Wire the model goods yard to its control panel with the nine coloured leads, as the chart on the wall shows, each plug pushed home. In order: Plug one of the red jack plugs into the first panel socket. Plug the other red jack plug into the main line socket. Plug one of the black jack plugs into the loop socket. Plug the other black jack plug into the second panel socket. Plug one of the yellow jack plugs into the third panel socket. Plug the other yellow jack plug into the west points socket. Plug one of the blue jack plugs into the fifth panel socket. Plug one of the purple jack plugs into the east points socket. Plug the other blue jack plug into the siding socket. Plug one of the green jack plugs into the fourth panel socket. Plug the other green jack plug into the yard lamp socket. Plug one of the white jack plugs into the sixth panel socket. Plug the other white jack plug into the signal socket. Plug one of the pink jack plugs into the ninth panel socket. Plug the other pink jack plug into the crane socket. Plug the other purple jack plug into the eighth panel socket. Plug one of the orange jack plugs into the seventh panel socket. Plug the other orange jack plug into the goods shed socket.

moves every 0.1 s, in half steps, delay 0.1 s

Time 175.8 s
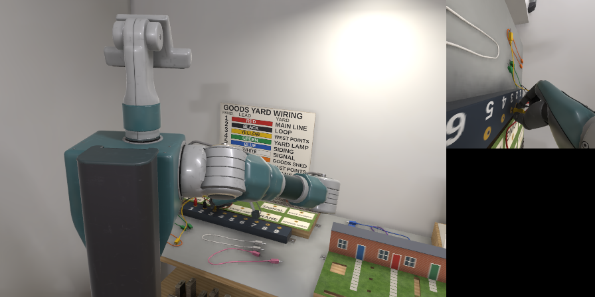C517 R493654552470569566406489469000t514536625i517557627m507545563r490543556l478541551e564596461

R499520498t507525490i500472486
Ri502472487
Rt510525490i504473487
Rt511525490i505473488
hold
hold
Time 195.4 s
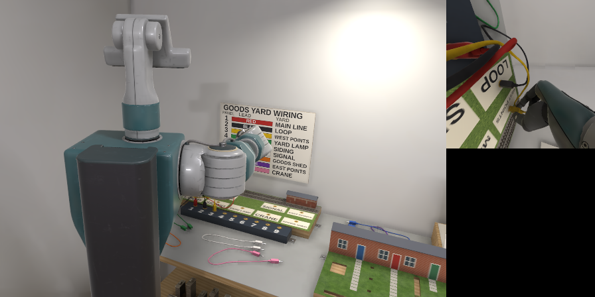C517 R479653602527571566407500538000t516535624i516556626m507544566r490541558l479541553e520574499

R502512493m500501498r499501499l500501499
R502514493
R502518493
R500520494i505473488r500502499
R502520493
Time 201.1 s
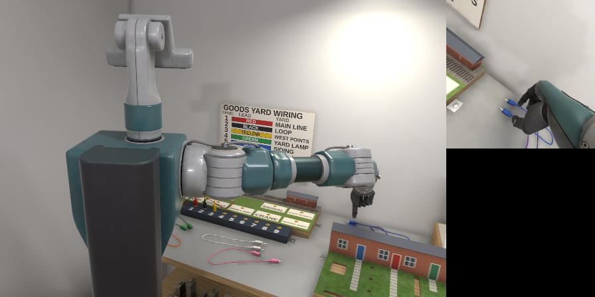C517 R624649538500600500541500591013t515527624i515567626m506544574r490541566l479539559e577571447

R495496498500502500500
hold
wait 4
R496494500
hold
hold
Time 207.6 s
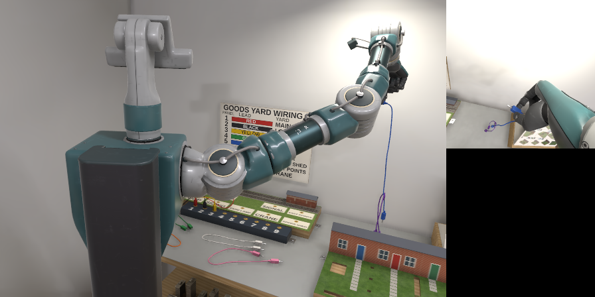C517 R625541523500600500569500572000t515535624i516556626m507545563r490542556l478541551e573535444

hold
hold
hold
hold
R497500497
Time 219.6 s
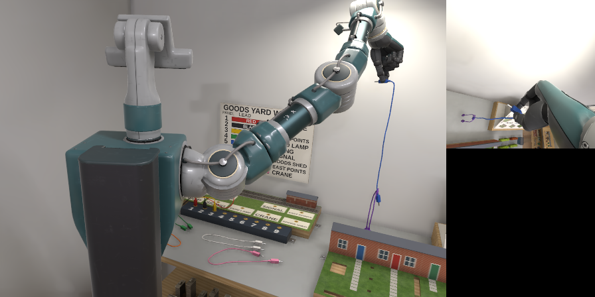C517 R623523519517597481576500566001t515535624i516556625m507545563r490543556l478541551e562523453

hold
R492498497500496500500
R485496495502490499500
R481494495506482498500
R476490494508476499500e523510465
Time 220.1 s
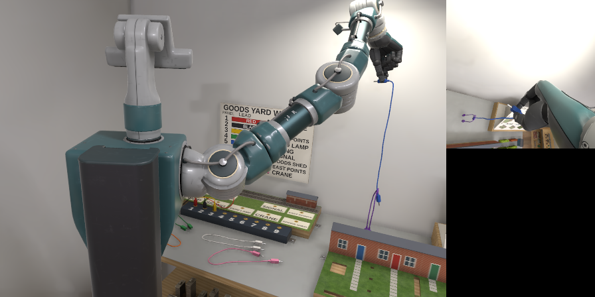C517 R621523520518597482573500568001t515535624i516556625m507545563r490543556l478541551e563523452

R468484495508468499500
R460478496511462500500
R455474494513454501500
R450474492514450503500
R446474489514448503500
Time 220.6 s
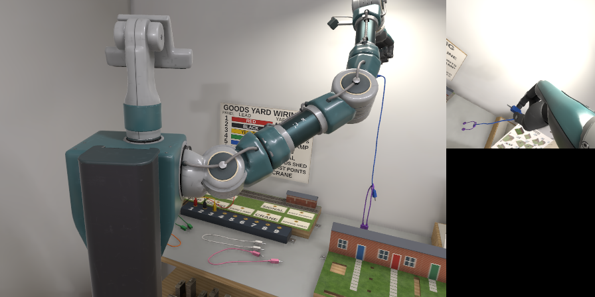C517 R613519520522597497548492587001t515535624i516556625m507545563r490543556l478541551e570527442

R442474490515446505500
R437478488514446508500
R433482483512446508500e510514483
R434488479512446508500e512518480
R431492473513446510500t504521492i504479491
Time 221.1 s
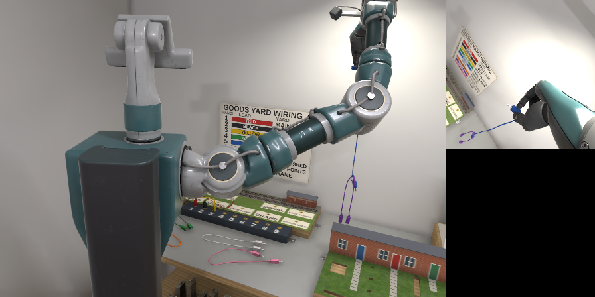C517 R598513518514597518502481598001t515535624i516556625m507545563r490543556l478541551e574532436

R431498467511446513500
R431500461509446512500
R431500456507446512500
R430500454505448513500
R433500449503454514500
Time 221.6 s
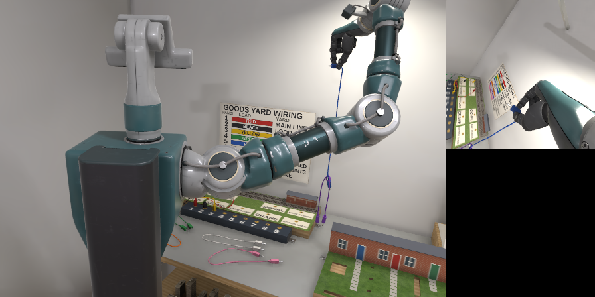C517 R579512510493595530457470585001t516535624i516556626m507545562r490543556l478541551e577539432

R434500442503460512500
R439500434501468508500
R444498428500478506500
R448496422500486504500
R451496420500492504500
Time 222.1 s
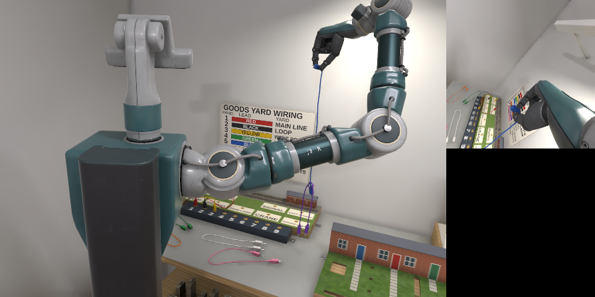C517 R563512494476593527435463566001t516535624i516556626m507545562r490543556l478541551e580545428

R454498421t501521492
R457500423
R461500427498500501500
R467500431
R469500437
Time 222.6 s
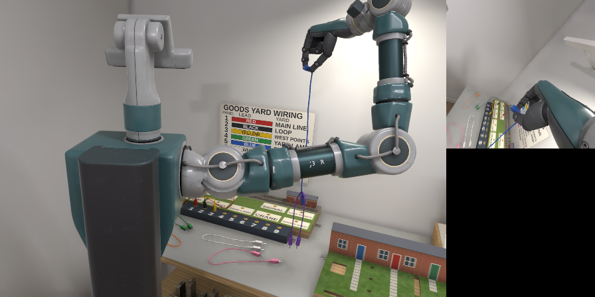C517 R552512474473593527433462564001t516535624i516556626m507545562r490543556l478541551e581552421

R471500443
R474498450
R479500457
R481508462
R483522468
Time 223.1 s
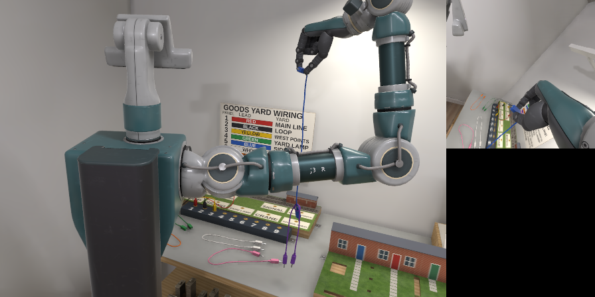C517 R545512459473593526433462564001t516535624i516556626m507545562r490543556l478541551e582555417

R489546477
R496570489
R507590512
R516600535
R523604553e485572452
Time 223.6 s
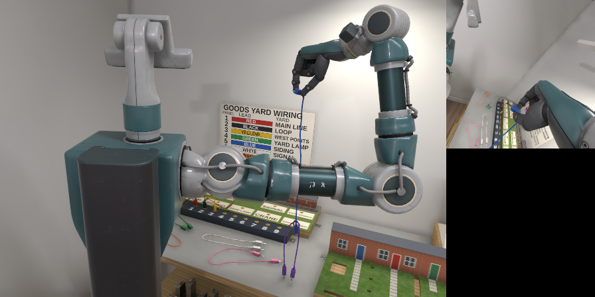C517 R544527456473593526433462564001t516535624i516556626m507545562r490543556l478541551e582569409

R529602564
R533600569
R535598566
R533594562e488528475
R532586558e492518484
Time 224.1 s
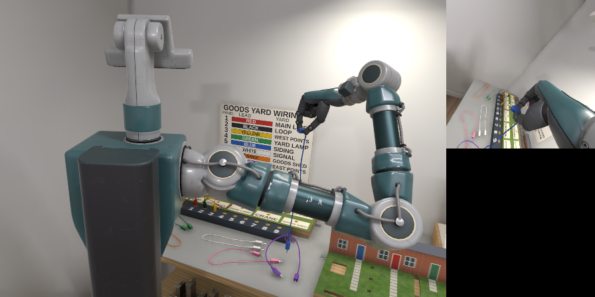C517 R552555472473593526433462564001t516535624i516556626m507545562r490543556l478541551e578583397

R522564545e494512491
R514542529
R505518513
hold
R497498499
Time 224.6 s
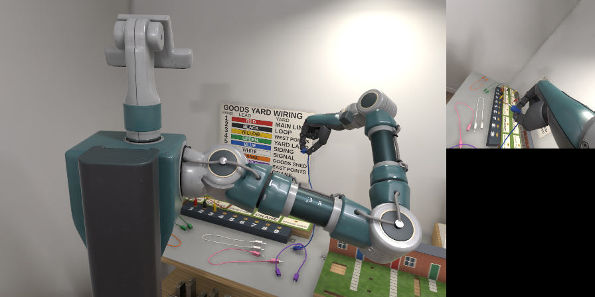C517 R558570482473593526433462564001t516535624i516556626m507545562r490543556l478541551e577585395

hold
hold
hold
hold
R498498501
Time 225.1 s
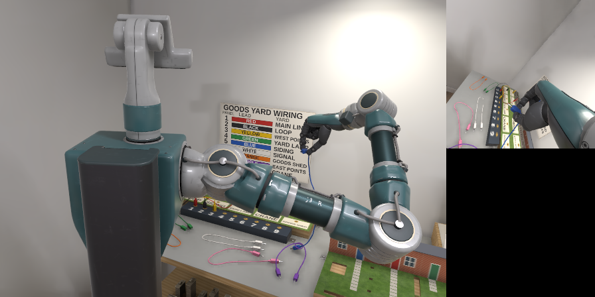C517 R558570482473593526433462564001t516535624i516556626m507545562r490543556l478541551e577585395

hold
hold
R496498500
hold
R497500499
R496514500499498498500
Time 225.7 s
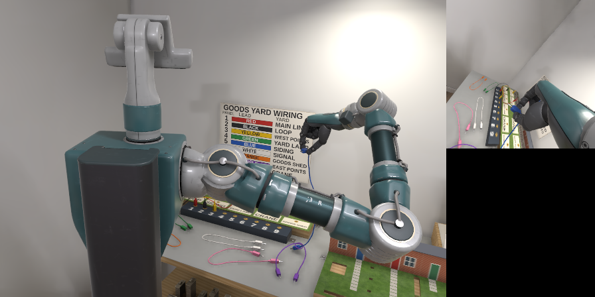C517 R558570483473593526433462564001t516535624i516556626m507545562r490543556l478541551e577585395

R493532498497494497500
R481558497495488493500
R470580495492484490500e491514482
R456598492491482488500e487520479
R448606488491482488500e486520475
